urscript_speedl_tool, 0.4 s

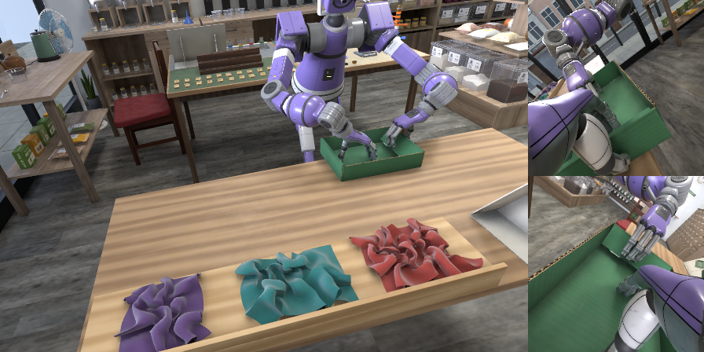R 292 643 1013, 3 100 0, 98 -3 20, 96, tips 16 -10 122, 21 106 124, 4 106 125, -12 107 121. L 462 623 1078, -15 99 -3, 97 15 20, 42, tips 15 -20 124, 21 -76 125, 4 -78 125, -12 -74 122. Base. Camera 658, -4 57 82, 100 7 0

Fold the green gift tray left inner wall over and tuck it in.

speedl(in_tool([0.000, 0.000, 0.000, 0.00, 0.00, 0.00]), a=5) # right
rq_move(0) # right
set_thumb([0.000, 0.000, 0.000]) # right
set_index([0.000, 0.000, 0.000]) # right
set_middle([0.000, 0.000, 0.000]) # right
set_ring([0.000, 0.000, 0.000]) # right
speedl(in_tool([0.001, 0.023, 0.016, -0.25, 0.01, 0.00]), a=5) # left
rq_move(175) # left
set_thumb([0.000, -0.012, 0.001]) # left
set_index([0.000, 0.010, 0.000]) # left
set_middle([0.000, 0.009, 0.000]) # left
set_ring([0.000, 0.003, -0.001]) # left
set_base([0.000, 0.000, 0.000])
